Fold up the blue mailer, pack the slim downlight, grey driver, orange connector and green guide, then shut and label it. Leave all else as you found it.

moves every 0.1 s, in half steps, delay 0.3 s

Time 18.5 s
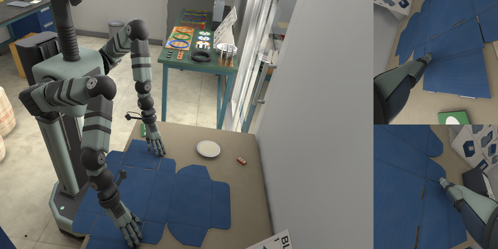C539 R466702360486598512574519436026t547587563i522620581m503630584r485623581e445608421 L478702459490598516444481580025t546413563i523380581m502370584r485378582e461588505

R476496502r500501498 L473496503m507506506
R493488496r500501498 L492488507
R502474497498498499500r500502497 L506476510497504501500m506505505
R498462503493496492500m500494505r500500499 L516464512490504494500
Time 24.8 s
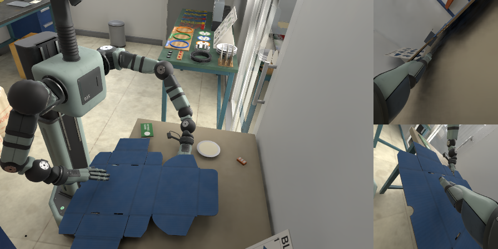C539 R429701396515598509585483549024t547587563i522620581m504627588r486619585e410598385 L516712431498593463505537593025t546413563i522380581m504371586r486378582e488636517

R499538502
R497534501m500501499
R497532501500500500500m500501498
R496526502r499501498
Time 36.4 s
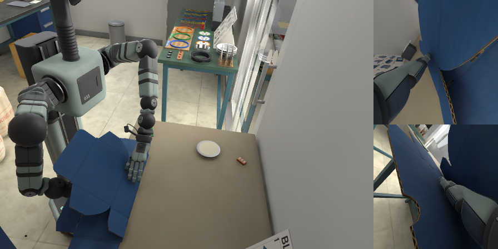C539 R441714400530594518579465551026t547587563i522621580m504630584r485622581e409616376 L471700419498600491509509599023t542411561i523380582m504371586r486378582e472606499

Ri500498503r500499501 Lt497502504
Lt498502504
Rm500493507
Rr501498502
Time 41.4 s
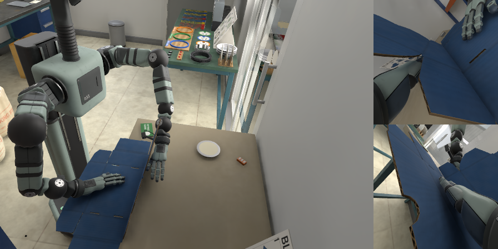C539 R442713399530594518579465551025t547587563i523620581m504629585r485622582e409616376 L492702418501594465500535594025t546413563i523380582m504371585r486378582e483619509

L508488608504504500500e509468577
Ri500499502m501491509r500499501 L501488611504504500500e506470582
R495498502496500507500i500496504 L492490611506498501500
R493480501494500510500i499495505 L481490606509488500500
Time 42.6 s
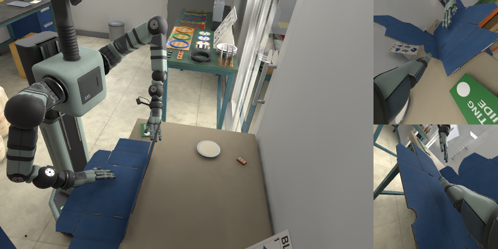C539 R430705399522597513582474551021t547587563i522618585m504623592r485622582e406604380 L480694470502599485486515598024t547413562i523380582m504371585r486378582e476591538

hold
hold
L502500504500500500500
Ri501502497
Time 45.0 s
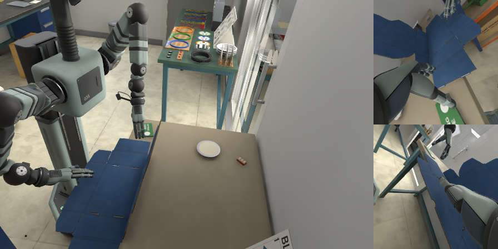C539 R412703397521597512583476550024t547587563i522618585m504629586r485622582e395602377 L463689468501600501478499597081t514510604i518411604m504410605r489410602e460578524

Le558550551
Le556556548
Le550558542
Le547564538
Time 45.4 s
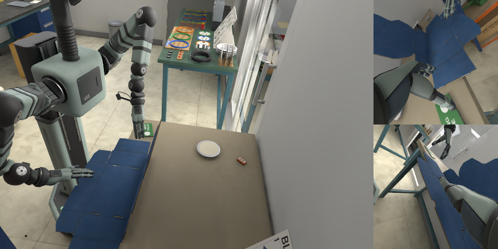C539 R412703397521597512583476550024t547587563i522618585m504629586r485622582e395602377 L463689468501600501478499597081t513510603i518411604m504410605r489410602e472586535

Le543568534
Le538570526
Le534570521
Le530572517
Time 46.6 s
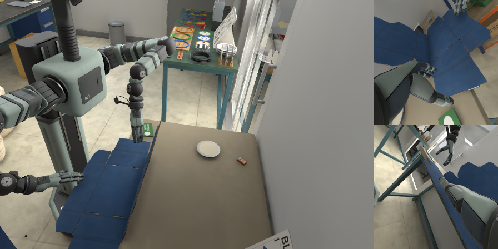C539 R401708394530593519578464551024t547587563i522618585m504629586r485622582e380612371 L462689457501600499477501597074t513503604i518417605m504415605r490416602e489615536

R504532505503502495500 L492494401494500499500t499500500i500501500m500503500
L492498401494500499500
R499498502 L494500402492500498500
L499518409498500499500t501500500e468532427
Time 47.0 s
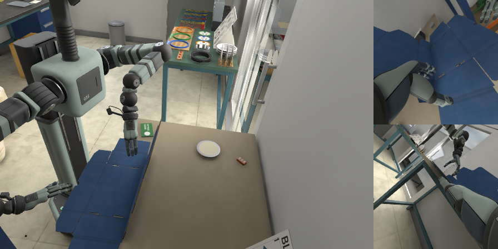C539 R394725393543585530570447548024t547587563i522618585m504629586r485622582e358635370 L460687435502600495477505597071t513502604i518419605m503418605r490419602e485616518

L505540418506500501500e465548425
L512556431512500502500e462554430
L514556448512500502500
L510546471
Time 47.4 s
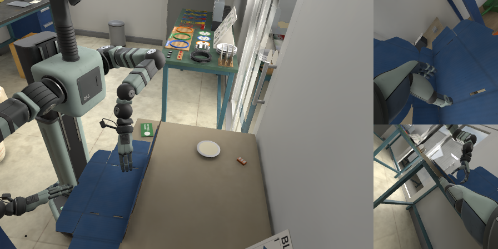C539 R394726393544585530570447548024t547587563i522618585m504629586r485622582e358636370 L459689414503600493478508597070t512502604i518420605m503419605r490419602e479619502

L505532491
L500520504500500500500
L501518507
Lm500498501
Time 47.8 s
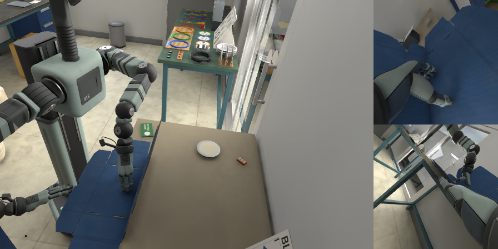C539 R394726393544585530570447548024t547587563i522618585m504629586r485622582e358636370 L461700402501600501478499597070t513502604i518420605m503420605r490419602e472628490

Lm500497501
hold
Lm500496502
Li500499500
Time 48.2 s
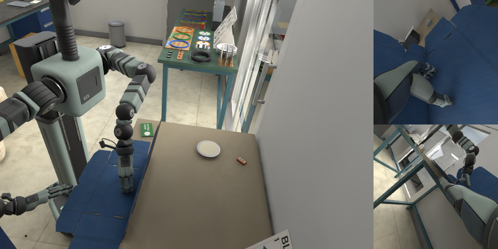C539 R394726393544585530570447548024t547587563i522618585m504629586r485622582e358636370 L461700402501600499478501597069t513502604i518420605m503421604r490419602e471629489

R503500499 Lt500499501m501495502
hold
Lm501494502
Lt499499500
Lm500493502
R508498502
R535496504500498500500 Lm500492501
R560492504
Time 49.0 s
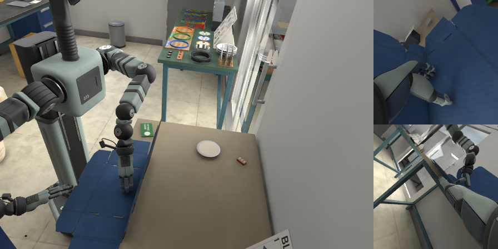C539 R394726393544585530570447548024t547587563i522618585m504629586r485622582e358636370 L462700402501600499477501597069t513502605i518419605m504422605r490419602e471629489

R569488507 Lm500491501
R556478511
R522462517
R495444518499500502500 Lm500490501
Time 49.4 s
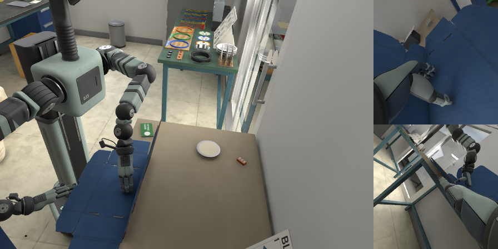C539 R403725394544585530569447549024t547587563i522618585m504629586r485622582e359634370 L461700402501600499477501597069t513502605i518419605m503421605r490419602e472629490

R490434513496500507500 Lm500490500
R504428509491500511500e556410511 Lm500489500
R523430504489500515500
R538436501487500515500 Lm500489500
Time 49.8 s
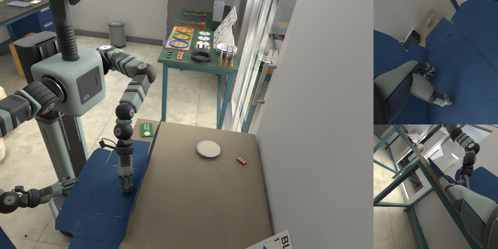C539 R406715397541587529571450549024t547587563i522618585m504629586r485620584e368623369 L461700402501600499477501597069t513502605i518419605m503421605r490419602e472629490

R553446496487500515500r500505495 Lt499500499m500489500
R564458493487498515500r500506494
R571474488486498520500m499502497r498509490 Lt501500500
R572488486485500522500 Lm501492501
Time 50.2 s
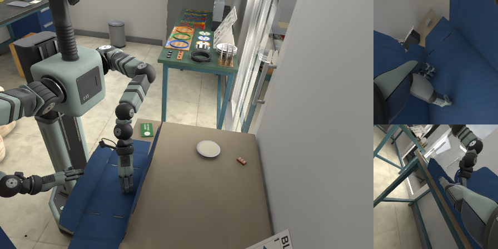C539 R410704397531593522576462552023t547587563i522618585m504627588r486616588e378608373 L462700402501600500477501597070t511502605i518419605m503419605r490419602e471629489

R558498487484502521500m500500499r496509489 Lt502500501
R539502488486502517500 Lm502493501
R520504493m500500501r495503496 Lt503501500
R507502495498500503500m499501500r495500499 Lm501494501
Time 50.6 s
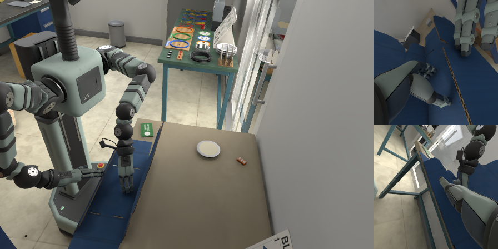C539 R423699394517598512580479556024t547587563i522618585m503629585r489622581e391595380 L462700402501600499477501597070t511501604i518419605m503417605r490419602e471629489

Rm498500500r496499501
Rm498500499r497498502 Lm501495501
Rm498500499r497498503 Lt503501500
Rm498500500r497498503
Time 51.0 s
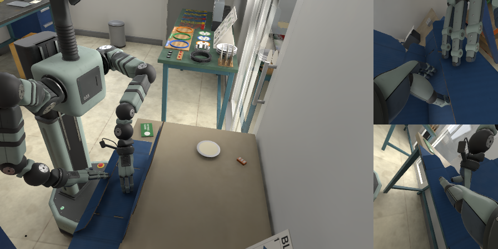C539 R427699393512599508581486557024t547587563i522618585m505629586r485626576e396592384 L462700402502600499477501597071t511501604i518419605m503417605r490419602e471629489

R501504498m498499501r497498504 Lt504501500m501495501
R504510498r497497504 Lm501496501
R504514498
R505516496m499499502r498497504 Lt504501500
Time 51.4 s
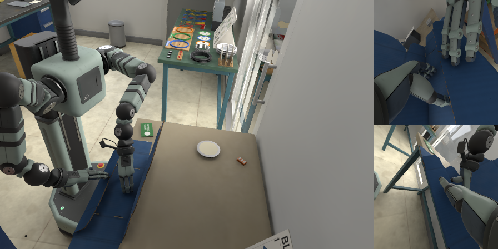C539 R427699393512599508581486557024t547587563i522618585m504629585r485625577e396592384 L462700402502600499477501597071t512502604i518419605m503418605r490419602e471629490

R505516496r498496505 Lm501497501
R504514498
Rr497495505
R504510498m498498502r497494506
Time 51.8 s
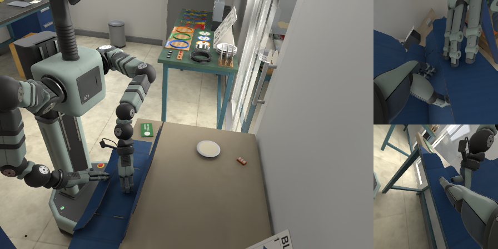C539 R427701393514599508580484557025t547587563i522618584m504630584r485625578e396593383 L462700402502600499477502597071t512502604i518419605m503418605r490419602e471629490

Rm498497503r497494507 Lm501498501
Rm498498503r497493508
Rm497497504 Lt504500501
Ri500502497r497492509 Lm501499501
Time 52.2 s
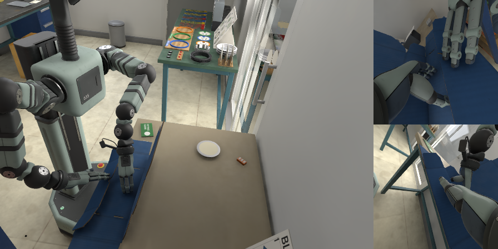C539 R428701393515598509580483557025t547587563i522618584m504630584r485625577e396595382 L462700402502600499477502597071t512502604i518419605m503418605r490419602e472629490

Rm497498502
Rm497498502r497491510 Lt504501500m501498501
Lt501495501i500503501m500501501
Rr497490511 Lt501487501i500508501m500504500
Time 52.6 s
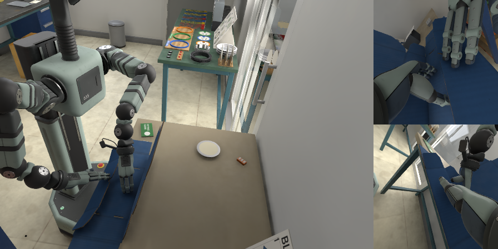C539 R428701393515598509580483557025t547587563i522618584m504630585r485625577e396595382 L462700402501600499477501597071t512502605i518419605m503418605r490419602e471629489

Rm497497503 Lt501480501i500511501m500506500
Rr497491510 Lt501478500i500510500m501507500
Rr497490511 Lt502480500
Rm497497503r498489511 Lt502484500i500507500
Rr498488512 Lt502491500i500503500m500501500
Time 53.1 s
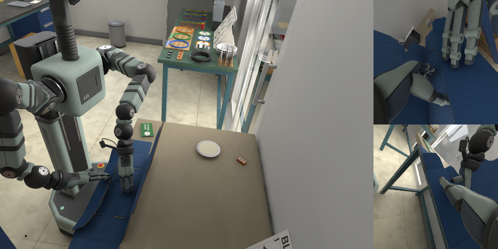C539 R428701393515598509580482557024t547587563i522618584m504629585r485625578e396595382 L462700402501600500477501597067t511500605i517422606m503419605r490419602e471629489

Rr498488512 Lt502496500i500501500m500499500
Lt502499500i500499500
Rr498488512 Lt502500500i500498500m500498500
Rr498487513 Lt502501500i500497500
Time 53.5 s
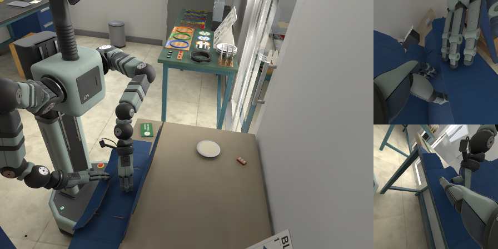C539 R428701393516598509580482557024t547587563i522618584m504628586r485624579e396595382 L461700402501600500477500597060t511496605i517424606m504423605r490419602e471629489

Lt502502500
Rr499486514 Lt502503500m500498501
Rr499485514 Li500496500
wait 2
Rr499485514 Lt501503500m500498500
Rr499484514
Li500499500
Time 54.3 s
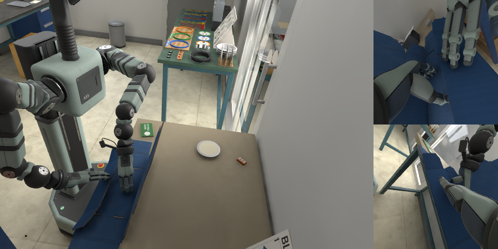C539 R428701393516598509580482557024t547587563i522618584m504628586r485623580e396595382 L461700402501600500478500597063t511497605i517422606m504422605r490419602e471629489

Rm497499502
Rr498484514
Rm497500501
Rr498484514
Rm498500500
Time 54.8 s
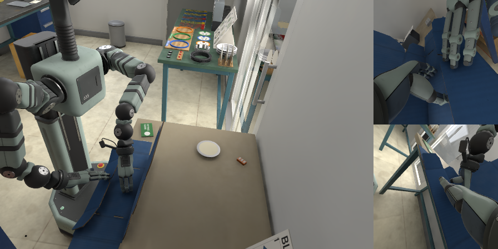C539 R428701393516598509580482557024t547587563i522618584m503628587r485622581e395594382 L461700402501600500477500597063t511497605i517421606m504422605r490419602e471629489

Ri500500499r498483515
Rm498500499
Lt502504500
Ri500503496
Rm498501498
hold
Rm498502497
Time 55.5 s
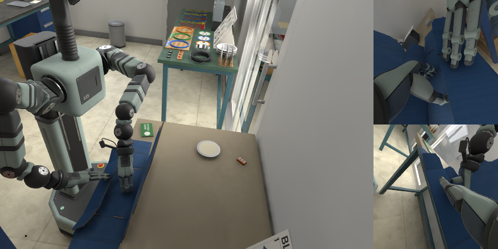C539 R428700393516598509580482557023t547587563i522617586m503627588r485622582e395594382 L461700402501600500477500597063t511497605i517421606m504422605r490419602e471629489

hold
Rm498502496
Rm498502496
Rm499502495
hold
Rm499502494
Rm500501498r497483514
Rm501501500
Rm501502500
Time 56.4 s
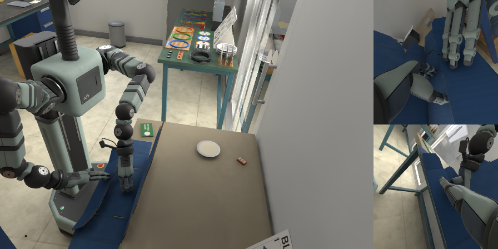C539 R428700393516598509580482557024t547587563i522618585m503629584r486622581e395594382 L461700402501600500478500597063t511497605i517421606m504422605r490419602e471629489

Rm501500502r497482515
Rm500498503
Rr496482515
hold
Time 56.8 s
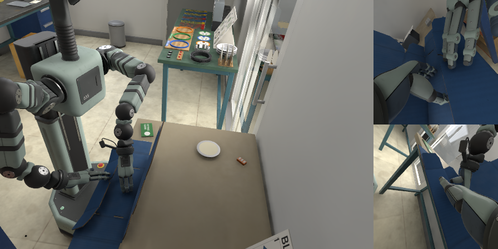C539 R428700393516598509580482557025t547587563i522618585m503631582r486622581e395594382 L461700402501600500478500597063t511497605i517421606m504422605r490419602e471629489

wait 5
Rr496482515
hold
hold
Rr495482515
hold
hold
hold
hold
Rr495481515
hold
R495508497498504512500
R484494500
R472482505498506512500
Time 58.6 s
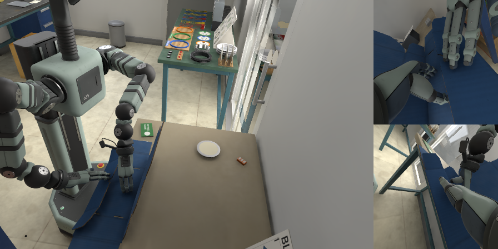C539 R428700393516598509580482558024t547587563i522618585m503629585r485622582e395594382 L461700402501600500478500597063t511497605i517421606m504422605r490419602e471629489

R464478507498504512500r497486510
R459480507496502511500r498491505
R460484505495502509500r499497502
R465488505495502509500r499502499
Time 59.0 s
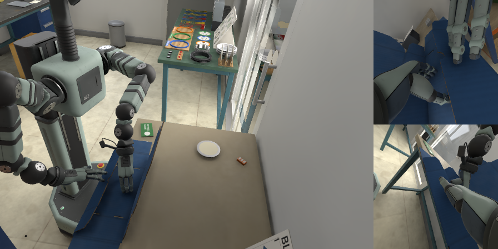C539 R424697394513599508581485556024t547587563i522618584m503629585r482607594e395591384 L462700402500600500478500597063t511498605i517421606m504422605r490419602e471629489

R472494505496500507500r504511493
R476496505496500507500r505514490
R479498504r504512491
R479498504498500503500r502508493
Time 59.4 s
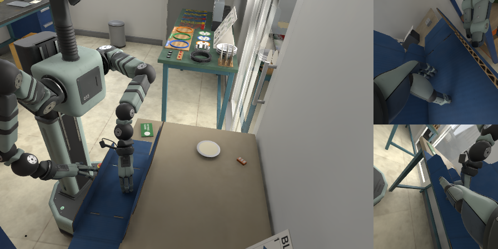C539 R416694395508600504583491556024t547587563i522618584m504629585r480604597e394586389 L462700402500600500478500597063t511498605i517421606m504422605r490419602e471629489

R472500505498500503500r500506493
R470500504497500505500
R480500503r500503497
hold
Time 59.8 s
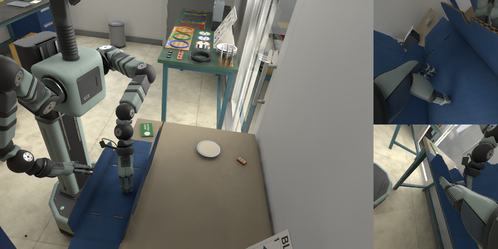C539 R411694395505600502583495556024t547587563i522618584m503629585r485618586e394584391 L462700402500600500478500597064t511498605i517421606m504422605r490419602e471629489

hold
hold
hold
R500460484499502502500e514478531 L500480512t501496500i500505500m500501501r500509500
R504424465498504503500e537464560 L501440519t502481499i500513500m500505500
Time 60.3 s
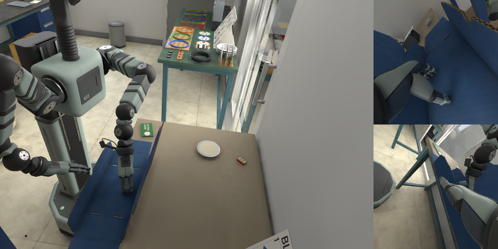C539 R408694396503600501583497556024t547587563i522618584m503629585r485622582e394583391 L462700402500600500478500597064t511498605i517421606m504422605r490419602e471629489

R522412464497506505500e545464567 L499410534498496499500t502465494i500522498m500512499
R544426475498508503500i500500499e530472556 L491410552500490500500t504457487i500525496m500514498r500503500
R489518512499498497500e489510480 L499520493500502500500t499512500i500494500m500500501
Lt499520504i500490501m500499501
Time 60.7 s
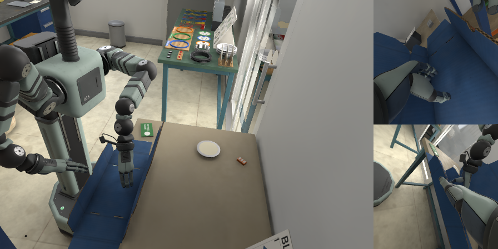C539 R410682390500600500585500553024t547587563i522619584m503629585r485622582e400577401 L462690405501600501477499597038t513481604i517434606m504427605r490427602e473622493

Ri501503496 Lt499507502i500498500m500502500
Lt502475490i500517496m500511498
R500496509 Lt504465485i500521495m500512497
Lt499515503i500493501m500499501r500506500
